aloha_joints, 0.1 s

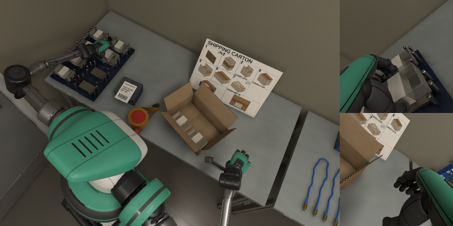R joints 85 102 -59 134 -98 61 -148, 431 -333 1059, 14 2 -99, 99 8 14, 62, tips 15 8 125, 21 86 125, 4 86 126, -13 86 122, -27 88 109. L joints 60 104 -69 106 64 -26 39, 477 550 909, 20 6 -98, -95 -25 -21, 51, tips 15 -12 125, 23 -78 125, 6 -78 126, -10 -40 60, -21 -41 54. Torso joints 228. Base. Camera -2 -267 2122, 35 24 -91, 69 -72 8
[1.039, 1.819, -1.210, 1.844, 1.118, -0.462, 0.674, 0.53, 0.015, -0.012, 0.125, 0.023, -0.078, 0.125, 0.006, -0.078, 0.126, -0.010, -0.040, 0.060, -0.021, -0.041, 0.054, 1.478, 1.787, -1.029, 2.330, -1.710, 1.069, -2.578, 0.65, 0.015, 0.008, 0.125, 0.021, 0.086, 0.125, 0.004, 0.086, 0.126, -0.013, 0.086, 0.122, -0.027, 0.088, 0.109, 0.228, 0.000, 0.000, 0.000]

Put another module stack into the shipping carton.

[1.051, 1.840, -1.141, 1.871, 1.236, -0.528, 0.570, 0.38, 0.016, -0.030, 0.122, 0.023, -0.069, 0.124, 0.006, -0.067, 0.123, -0.010, -0.041, 0.058, -0.021, -0.041, 0.052, 1.478, 1.787, -1.029, 2.330, -1.709, 1.068, -2.578, 0.65, 0.015, 0.008, 0.125, 0.021, 0.085, 0.125, 0.004, 0.086, 0.126, -0.012, 0.086, 0.121, -0.027, 0.088, 0.109, 0.228, 0.000, 0.000, 0.000]
